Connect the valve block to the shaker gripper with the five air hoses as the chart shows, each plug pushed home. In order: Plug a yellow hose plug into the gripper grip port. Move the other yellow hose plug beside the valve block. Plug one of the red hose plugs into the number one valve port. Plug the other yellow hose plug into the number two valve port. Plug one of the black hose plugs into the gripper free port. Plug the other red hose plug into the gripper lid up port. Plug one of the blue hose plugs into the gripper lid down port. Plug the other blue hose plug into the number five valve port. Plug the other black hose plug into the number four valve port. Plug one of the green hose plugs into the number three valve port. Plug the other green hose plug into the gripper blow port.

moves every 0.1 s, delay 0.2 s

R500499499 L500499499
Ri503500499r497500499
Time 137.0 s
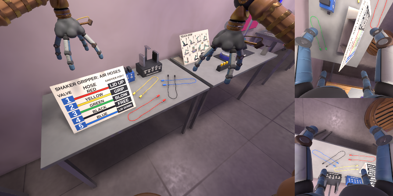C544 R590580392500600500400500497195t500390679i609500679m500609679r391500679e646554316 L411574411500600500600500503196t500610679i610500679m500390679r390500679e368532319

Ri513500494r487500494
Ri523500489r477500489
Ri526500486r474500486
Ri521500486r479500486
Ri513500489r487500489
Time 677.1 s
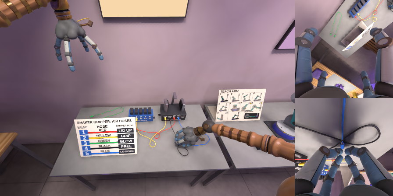C544 R561727367445583506433461436015t500482679i517500679m500517679r483500678e652614289 L411575410500600500600500503196t500610679i610500679m500390679r390500679e368532319

hold
R499500499
R499502501
R498504503
R498504503500501500500
R499503502
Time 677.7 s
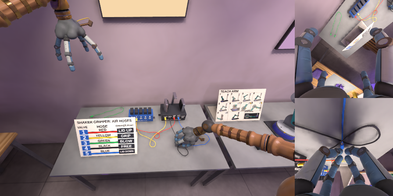C544 R561728367446584506433461436015t500482679i517500679m500517679r483500678e651614290 L411575410500600500600500503196t500610679i610500679m500390679r390500679e368533319

R500502500
R500502499
R500502499
R500503499
R499503500
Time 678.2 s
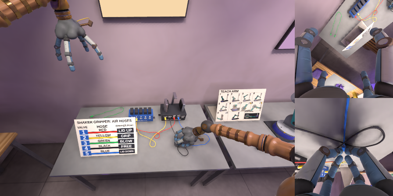C544 R561730368446584506433461437015t500482679i517500679m500517679r483500678e650616291 L411575410500600500600500503196t500610679i610500679m500390679r390500679e368533319

R499503500
R500503499
R500503498
R500498499
Ri501499500
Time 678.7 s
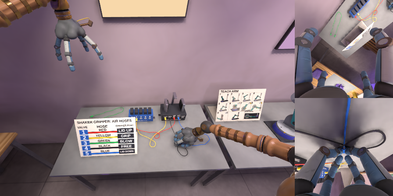C544 R561732369446584506433461437015t500483678i517501679m500517679r483500678e649617291 L411575410500600500600500503196t500610679i610500679m500390679r390500679e368533319

Ri501499500
hold
hold
hold
R499500499500501500500
R495500499500504500500i500499500
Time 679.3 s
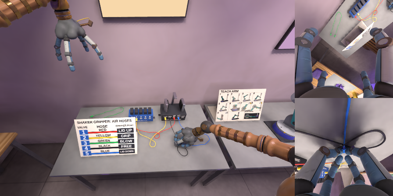C544 R561732369446584506433461437015t500482679i518501679m500517679r483500678e649617291 L411575410500600500600500503196t500610679i610500679m500390679r390500679e368533319

R492500499500507500500
R492500500500508500500t500499500
R491499500500508500500t500499500i500499500
R491500501501508500500t500499501
R491500501501507500500
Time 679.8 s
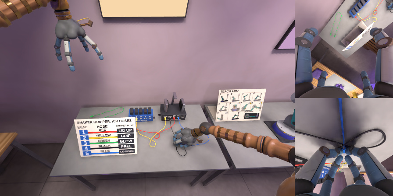C544 R558732369446584511427461443015t500482679i518500679m500517679r483500678e650617291 L411575410500600500600500503196t500610679i610500679m500390679r390500679e368533319

R491500501500507500500
R492500501500508500500
R491500502500508500500
R491500502500508500500
R492500502500508500500
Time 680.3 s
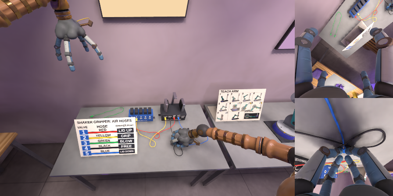C544 R554732371449584519420461455016t500482679i518500679m500517679r483500678e649618291 L411575411500600500600500503196t500610679i610500679m500390679r390500679e368533319

R492500502500508500500
R492500502501508500500t500500499
R492500503501508500500
R492500503500507500500t500501500
R492500504500507500500
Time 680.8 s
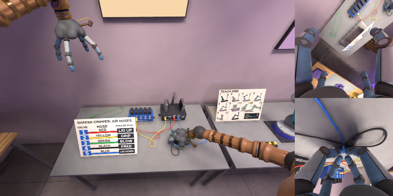C544 R550732372452584526414461467016t500482679i518500679m500517679r483500678e647623287 L411575411500600500600500503196t500610679i610500679m500390679r390500679e368533319

R493500504501508500500i499499500
R494500503501507500500
hold
R499500500500501500500i499498500
hold
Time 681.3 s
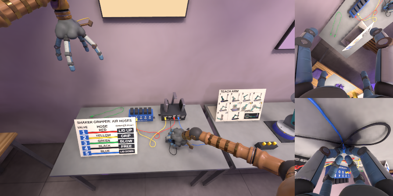C544 R546732375456584533410461480015t500482679i518500679m500517679r483500678e644632282 L411575411500600500600500503196t500610679i610500679m500390679r390500679e368533319

R500500499
hold
R500499499t500496499i503498500m500504500r496500500
R500497499
R500497500t500496499i504498500
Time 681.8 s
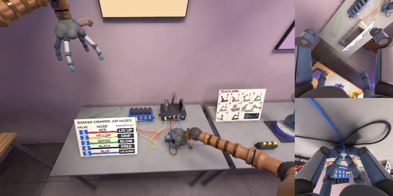C544 R546732375457584533410461480016t500482679i518500679m500517679r483500678e643633282 L411575411500600500600500503196t500610679i610500679m500390679r390500679e368533319

R500496499t500498500i502500500
R500496499501498500500t500500501i501501500
R500497499501496500500
R500498499501496501500i500501500
hold
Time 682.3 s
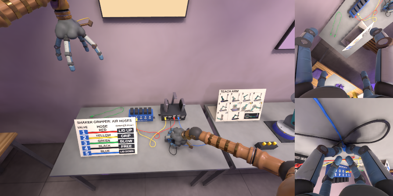C544 R546731375456584533410461478024t500478679i521499679m500521679r479500678e644632282 L411575411500600500600500503196t500610679i610500679m500390679r390500679e368533319

hold
R499499499499497500500
R498499498499495499500
R498499498499494499500
R498499498499494499500
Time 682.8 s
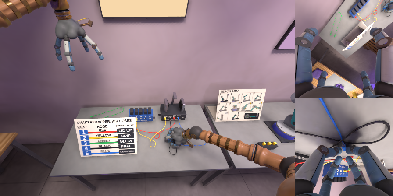C544 R546730375454583530412461473023t500479679i521500679m500521679r479500678e645629285 L411575411500600500600500503196t500610679i610500679m500390679r390500679e368533319

hold
hold
hold
R500501499
R500502499
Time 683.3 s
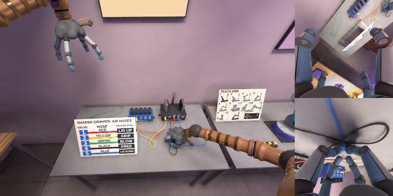C544 R545730375453584527413462468023t500479679i521500679m500521679r479500678e645625290 L411575410500600500600500503196t500610679i610500679m500390679r390500679e368533319

R500503499
R500503500
R500503500
R501502499
R501502499
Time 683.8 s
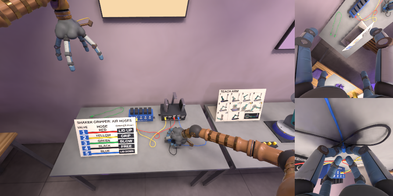C544 R545732375453584527413462468023t500479679i521500679m500521679r479500678e645625290 L411575410500600500600500503196t500610679i610500679m500390679r390500679e368533319

R500503499
R500504498
R500505498
Rt500497501i500498500
Rt500496502
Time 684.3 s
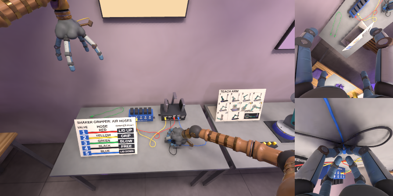C544 R546733375453584527413462468020t500481678i521502679m500521679r479500678e644626290 L411575411500600500600500503196t500610679i610500679m500390679r390500679e368533319

Rt500495502
Rt500494503i501496501
Rt500495502m500498500r502500500
Rt500496502i501498500m500495500r504500500
hold
Rt500498502i499498500m500499500r501500500
Rt500501500i494498498m500496497r504500497
Rt500502499i492498497m500494496r506500496
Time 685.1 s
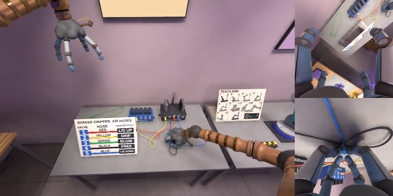C544 R546733375453584527413462468016t500482677i521502678m500517679r482500679e644626290 L411575411500600500600500503196t500610679i610500679m500390679r390500679e368533320

R499502498
R499501498t500501500r503500499
R499500498
hold
R499500498
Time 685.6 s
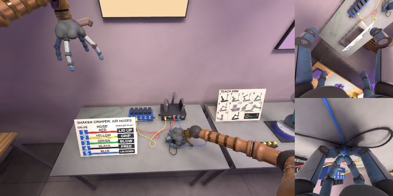C544 R546733375453584527413462468009t500483676i519503678m500512675r487499675e644626290 L411575411500600500600500503196t500610679i610500679m500390679r390500679e368533319

hold
hold
hold
hold
R499499498
hold
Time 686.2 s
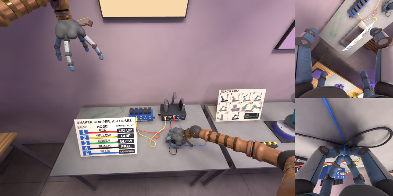C544 R546733375453584527413462468010t500483677i519503678m500512675r488499675e644626290 L411575411500600500600500503196t500610679i610500679m500390679r390500679e368533319

R500499499
R500498500
R500497500
R499496499
R498496500
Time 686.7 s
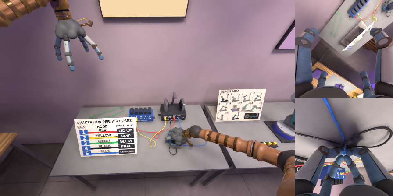C544 R546733375453584527413462468011t500482677i518503677m500512675r488499675e644626290 L411575410500600500600500503196t500610679i610500679m500390679r390500679e368533319

R498495500i496497498m500500501r500501500
R499495500t500501500i498497499m500502501r498501501
hold
R500498499
hold
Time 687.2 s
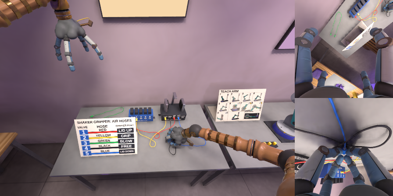C544 R545731375453584527413462468013t500481678i518503677m500514676r486500676e645625291 L411575410500600500600500503196t500610679i610500679m500390679r390500679e368532319

hold
R498498500501500502500
R496497501502501503500
R495495503503502505500
R493494504504503506500
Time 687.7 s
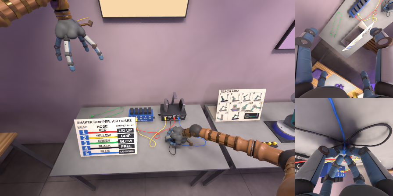C544 R544730376452583527414460468014t500481678i518503677m500514676r486500676e645625290 L411575410500600500600500503196t500610679i610500679m500390679r390500679e368532319

R493494504505503506500
R493494503505503507500
R492493504504503507500
R493493505504503506500
R493493505505503506500
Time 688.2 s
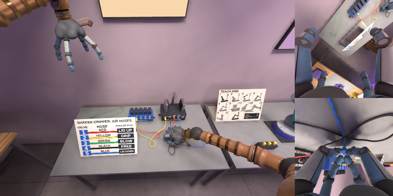C544 R540727379444575536417453470014t500481678i518502677m500514676r486500676e644629284 L411575410500600500600500503196t500610679i610500679m500390679r390500679e368533319

R493493504505504506500
R494492504504504505500
R494491505504503505500
R495493504504503505500
R496495503503502504500
